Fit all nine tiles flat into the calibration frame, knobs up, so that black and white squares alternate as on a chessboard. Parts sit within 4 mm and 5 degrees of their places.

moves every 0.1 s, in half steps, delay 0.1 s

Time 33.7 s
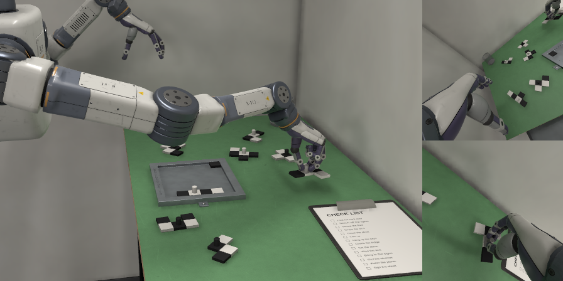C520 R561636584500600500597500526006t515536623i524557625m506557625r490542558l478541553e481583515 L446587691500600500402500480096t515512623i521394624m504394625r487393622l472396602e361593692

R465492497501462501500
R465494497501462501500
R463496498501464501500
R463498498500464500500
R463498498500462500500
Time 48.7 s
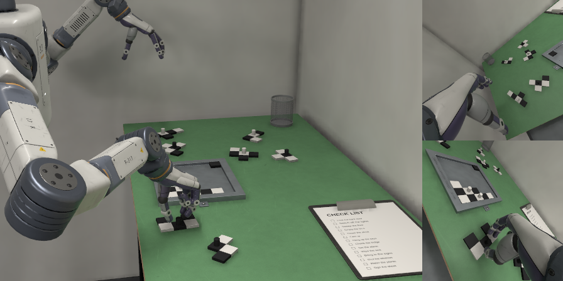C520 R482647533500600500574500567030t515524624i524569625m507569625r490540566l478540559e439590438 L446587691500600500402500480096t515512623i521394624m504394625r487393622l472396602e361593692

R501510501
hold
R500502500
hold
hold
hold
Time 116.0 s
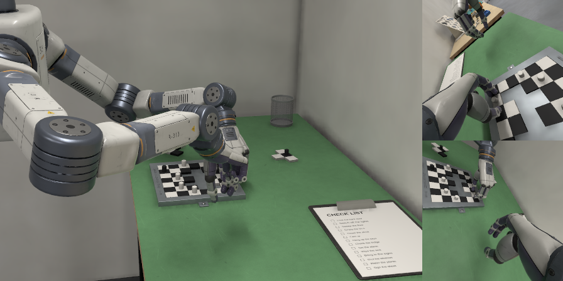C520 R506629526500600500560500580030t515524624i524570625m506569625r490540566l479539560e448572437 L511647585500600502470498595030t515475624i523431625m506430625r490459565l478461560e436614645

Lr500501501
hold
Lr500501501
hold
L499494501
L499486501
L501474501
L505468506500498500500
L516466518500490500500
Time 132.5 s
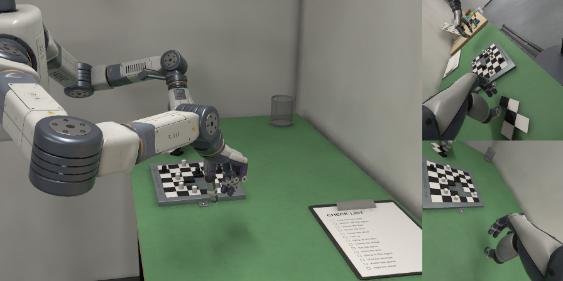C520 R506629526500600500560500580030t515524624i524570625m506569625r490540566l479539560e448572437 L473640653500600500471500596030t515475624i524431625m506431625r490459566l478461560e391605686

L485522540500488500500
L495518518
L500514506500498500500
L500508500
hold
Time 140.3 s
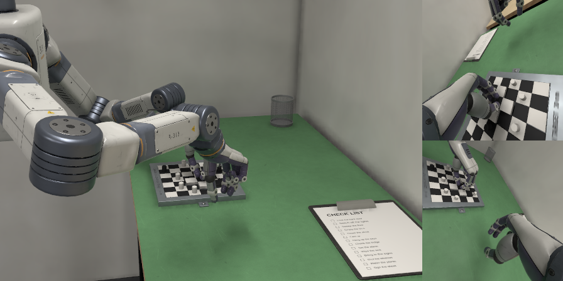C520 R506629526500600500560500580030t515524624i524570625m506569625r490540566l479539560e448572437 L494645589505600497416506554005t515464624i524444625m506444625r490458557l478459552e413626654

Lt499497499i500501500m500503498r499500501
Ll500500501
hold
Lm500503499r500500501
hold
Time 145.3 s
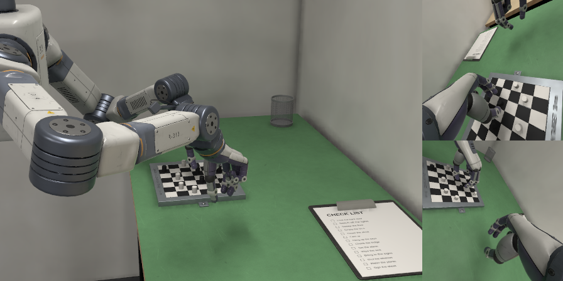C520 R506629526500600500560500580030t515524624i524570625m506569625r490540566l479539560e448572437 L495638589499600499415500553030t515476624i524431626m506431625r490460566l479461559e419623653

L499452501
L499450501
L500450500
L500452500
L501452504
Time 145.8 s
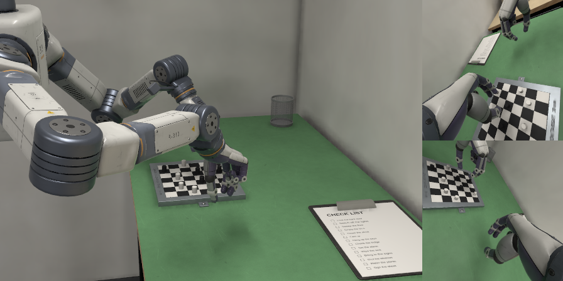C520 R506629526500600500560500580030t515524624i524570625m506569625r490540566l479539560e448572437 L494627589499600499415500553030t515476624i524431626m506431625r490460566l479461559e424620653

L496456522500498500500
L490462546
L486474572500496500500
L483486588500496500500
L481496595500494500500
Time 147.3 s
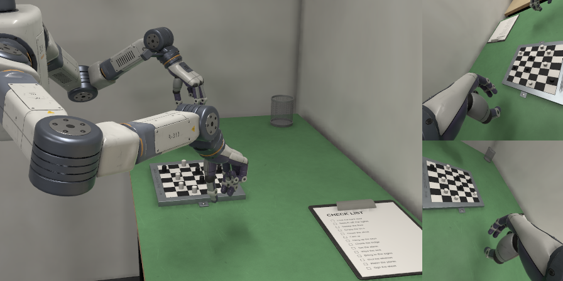C520 R506629526500600500560500580030t515524624i524570625m506569625r490540566l479539560e448572437 L483617650500600500410500543030t515476624i524431626m506431625r490460566l479461559e393607684

L487500566500496500500
L493500546
L496500531
L498500515
hold
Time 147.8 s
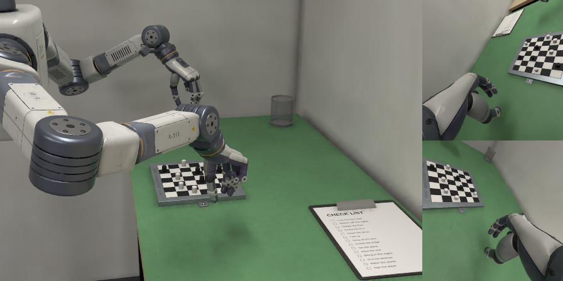C520 R506629526500600500560500580030t515524624i524570625m506569625r490540566l479539560e448572437 L481617661500600500409500541030t515476624i524431626m506431625r490460566l479461559e387604687

hold
hold
hold
hold
hold
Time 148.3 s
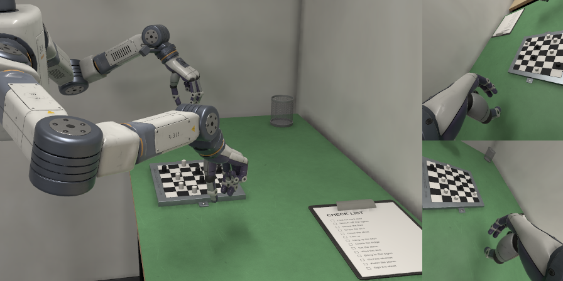C520 R506629526500600500560500580030t515524624i524570625m506569625r490540566l479539560e448572437 L481617661500600500409500541030t515476624i524431626m506431625r490460566l479461559e387604688

hold
hold
hold
hold
hold
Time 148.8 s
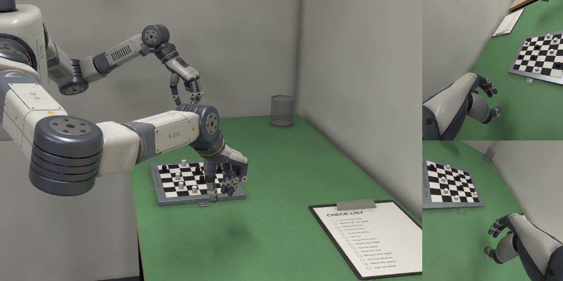C520 R506629526500600500560500580030t515524624i524570625m506569625r490540566l479539560e448572437 L481617661500600500409500541030t515476624i524431626m506431625r490460566l479461559e387604687

done
